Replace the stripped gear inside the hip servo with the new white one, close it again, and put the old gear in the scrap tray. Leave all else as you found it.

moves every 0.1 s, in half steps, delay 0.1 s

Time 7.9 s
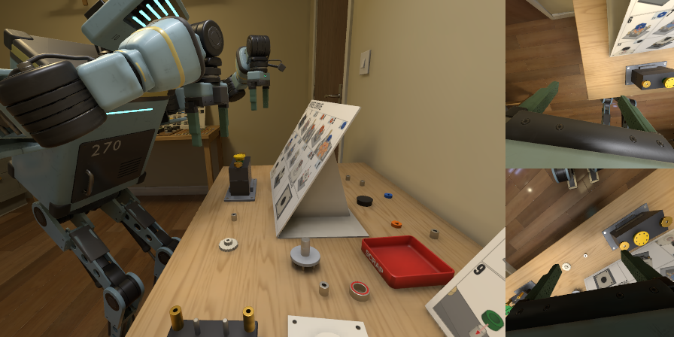C518 R479529392500600500540500591110e436502335 L512517484500600500460500409110e482497546

hold
B500500505
B500500518
B500500534
B500500549
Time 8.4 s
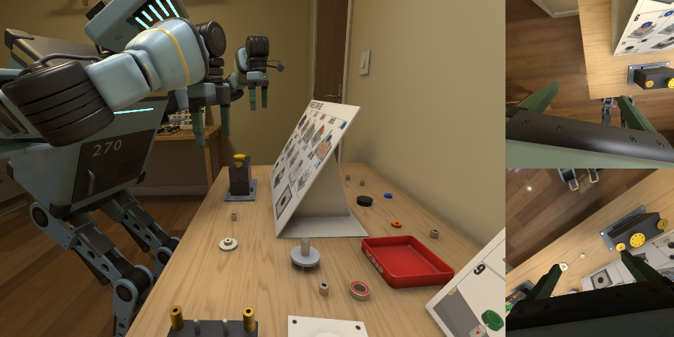C518 R481529395500600500537500593110e438502336 L510517488500600500463500407110e480497549

B500500560
B500500566
B500500566
B500500560
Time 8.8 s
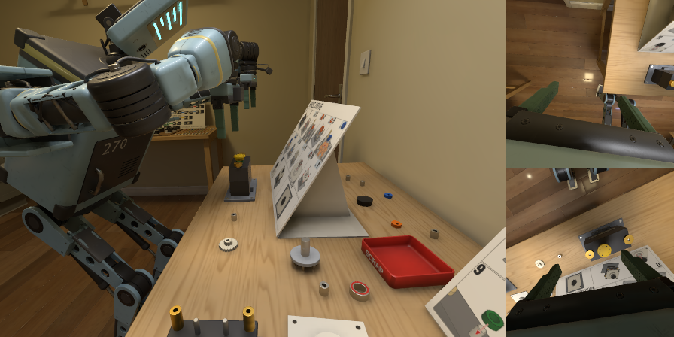C518 R488529416500600500520500598110e456502349 L500517513500600500480500402110e461497565

B500500550
B500500537
B500500521
hold
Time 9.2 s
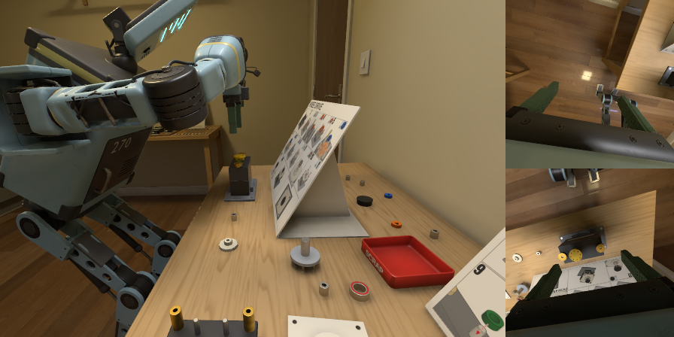C518 R491529432500600500506500600110e470502363 L490517530500600500494500400110e441497578

hold
hold
hold
hold
R500500498500504500475
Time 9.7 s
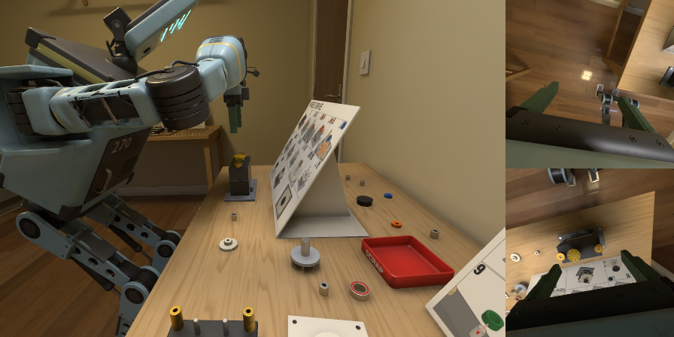C518 R491529433500600500506500600110e471502364 L490517530500600500494500400110e440497578

R499502496500510500500e496486491
R499502496500516500500e495474487
R499502496500520500500e495472487
R501506494500524500500e493472485
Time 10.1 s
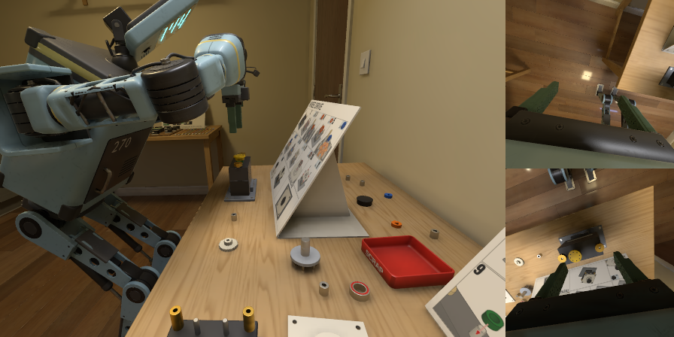C518 R491529432500600500514500599085e470500362 L489517530500600500494500400110e440496578

R503502493500526500500e491466483
R501504494500528500500e491468485
R500508492500530500500e491472487 Le498498500
R500504492500530500500e490468488
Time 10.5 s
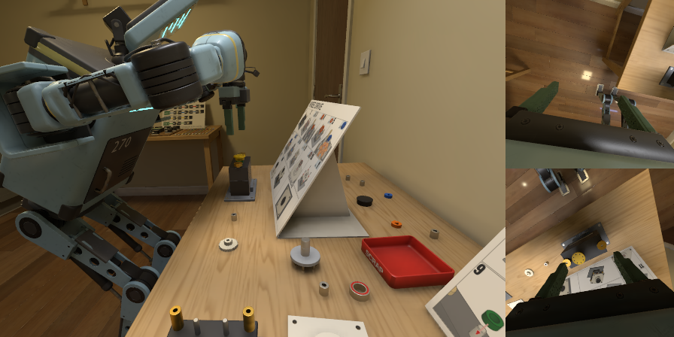C518 R491530431500600500534500594085e469493360 L489517530500600500494500400110e440496578

R499506492500532500500e492480489
R501504494500532500500
R500504492500530500500
R500506492500528500500
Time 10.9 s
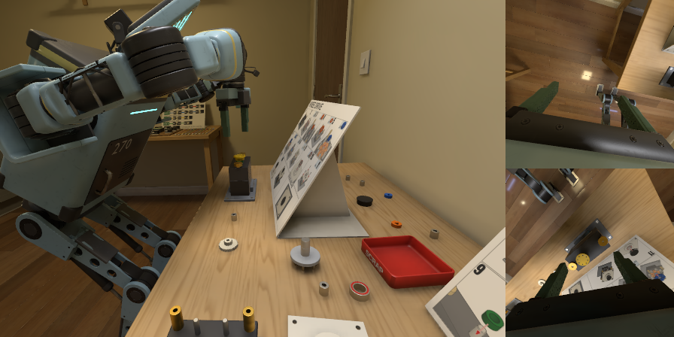C518 R491532429500600499555500583085e467489357 L489517530500600500494500400110e440497578

R499506494500526500500
R499504494500524500500
R499504494500522500500
R501502496500518500500
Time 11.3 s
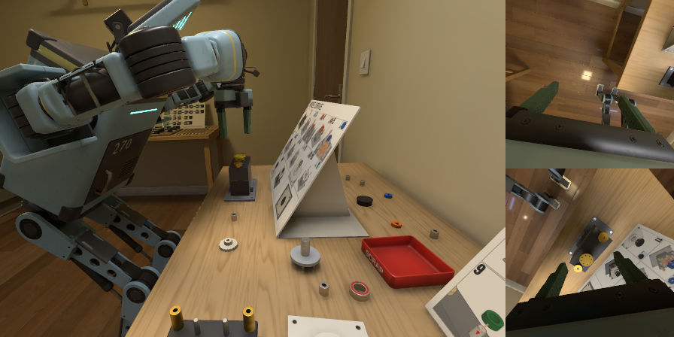C518 R491533427500600499570500571085e467489356 L490517530500600500494500400110e440497578

R502502498500512500500
hold
hold
hold
R500502498500506500471
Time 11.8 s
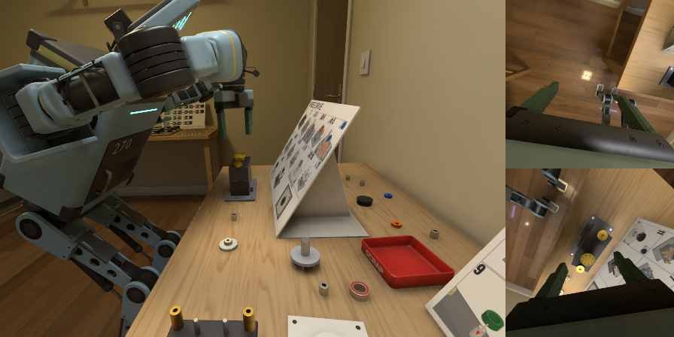C518 R491533427500600500576500565085e467489355 L490517530500600500494500400110e440497578

R499504496500512500500
R499504494500518500500
R501506494502522500500
R501508494502526500500
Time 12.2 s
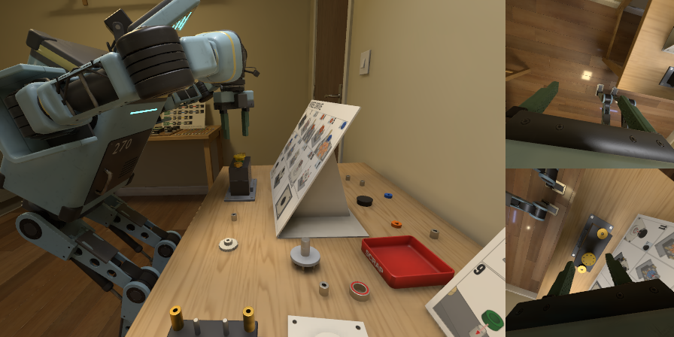C518 R491534426500600500581500559056e466489354 L490517530500600500494500400110e440497578

R502508491500530500500
R502508491500532500500
R500508492500534500500
R500508490500534500500
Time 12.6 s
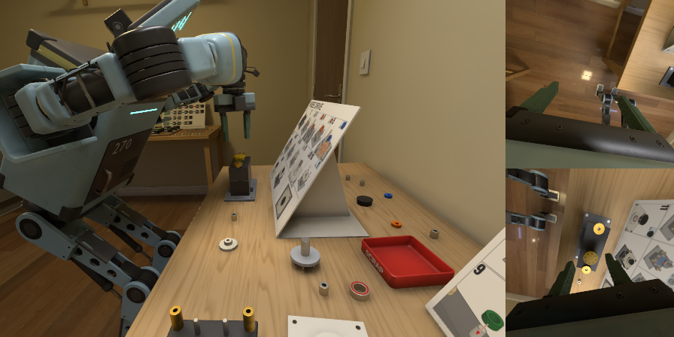C518 R492535425500600500592500540056e466490352 L490517530500600500494500400110e440497578

R500508490500534500500
R500510492500532500500
R501510494500532500500
R501506494500528500500
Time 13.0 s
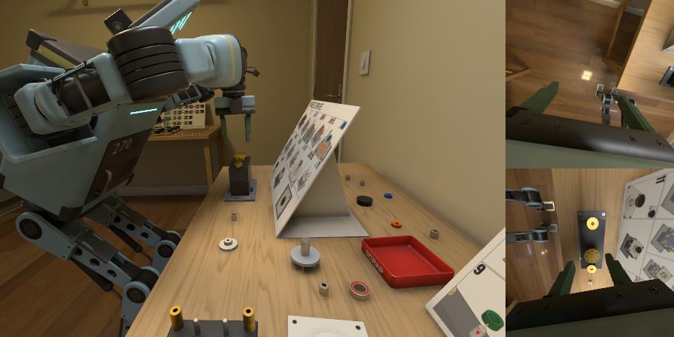C518 R492537423500600500599500516056e465490351 L490517530500600500494500400110e440497578

R501506494500524500500e495492495
R499504494500520500500e497496494
R499502496500514500500e497498496
R500500498
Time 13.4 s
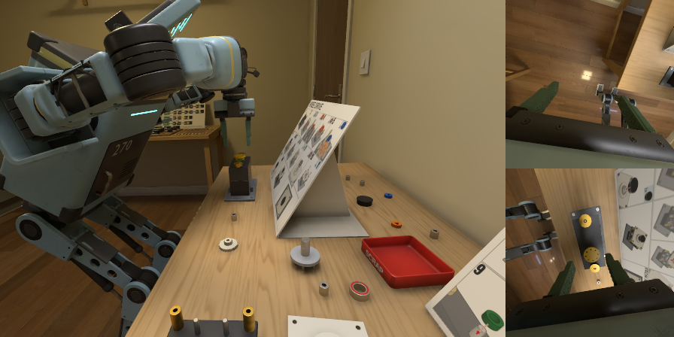C518 R492539421500600500600500496056e464490349 L489517530500600500494500400110e440497578

hold
hold
R500502500500500500500
hold
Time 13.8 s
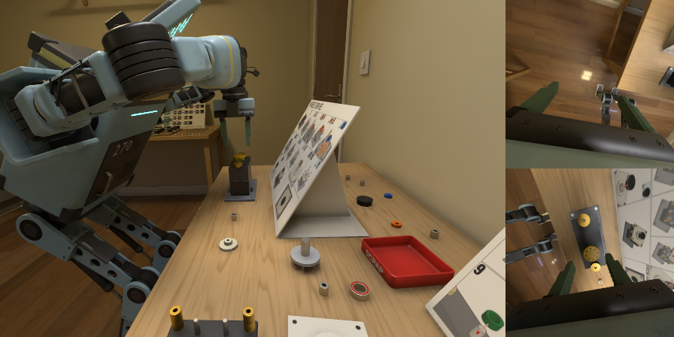C518 R492539421500600500600500494056e464490349 L490517530500600500494500400110e440497578

hold
hold
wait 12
R500506500e500494500 Le494490503
R502514500
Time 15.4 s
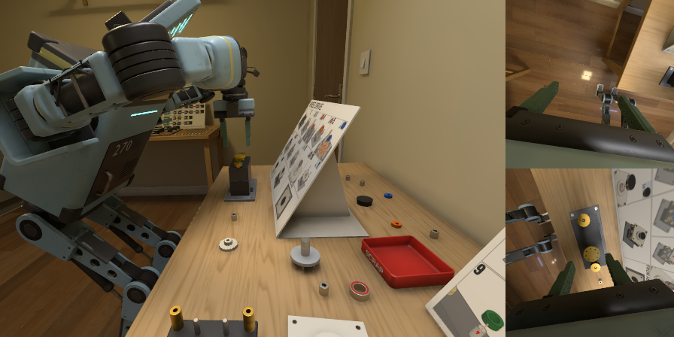C518 R492539421500600500600500494056e464490349 L490517530500600500494500400110e440497578

R502522500
R502530500
R504526501
R504526499
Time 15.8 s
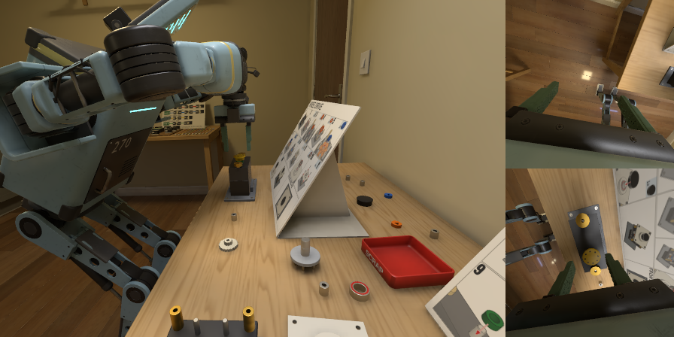C518 R492543421500600500600500494056e464491349 L490517530500600500494500400110e440496578

R502522500
R502516500
hold
R500502500
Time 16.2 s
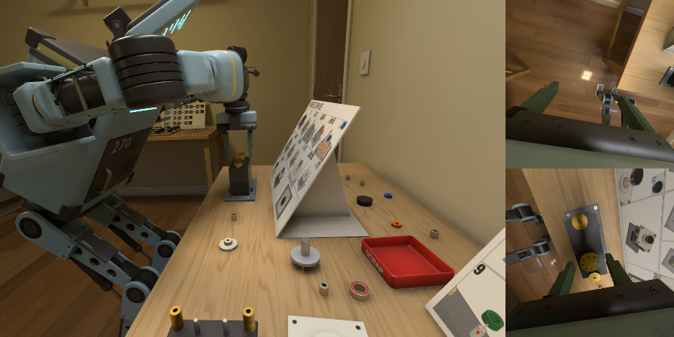C518 R493548421500600500600500494056e465493349 L490517530500600500494500400110e440496578

hold
hold
R500500500500500500460
R500500500500500500460
R500500500500500500460
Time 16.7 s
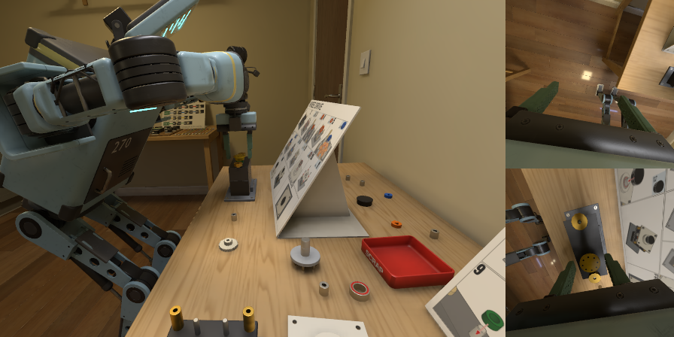C518 R493548421500600500600500494046e465494349 L490517530500600500494500400110e440496578

R500500500500500500465
hold
hold
hold
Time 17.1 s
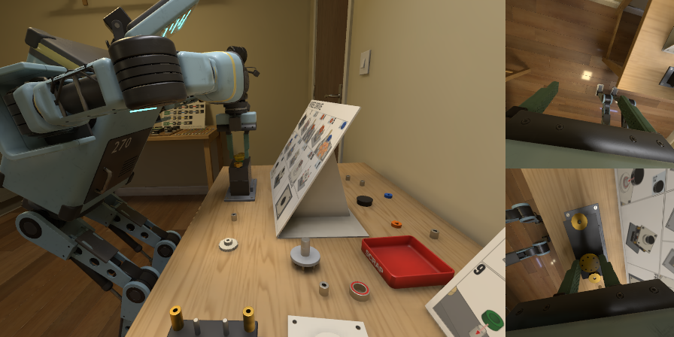C518 R493548421500600500600500494034e465494349 L490517530500600500494500400110e440496578

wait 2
R500498500
R500496500
R502494500
R502494500
R500492500
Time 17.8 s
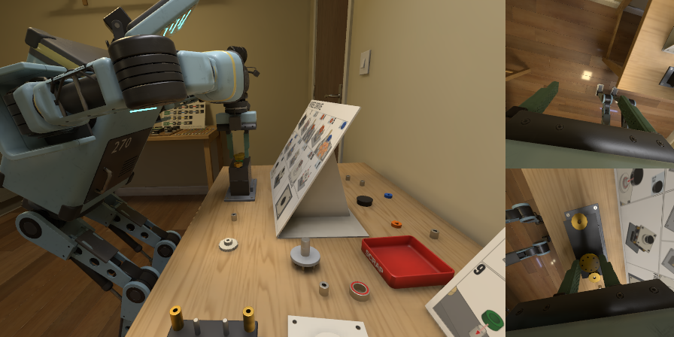C518 R493548421500600500600500494034e465493349 L490517530500600500494500400110e440496578

R500490500
R500490500
R500492500
R500492500
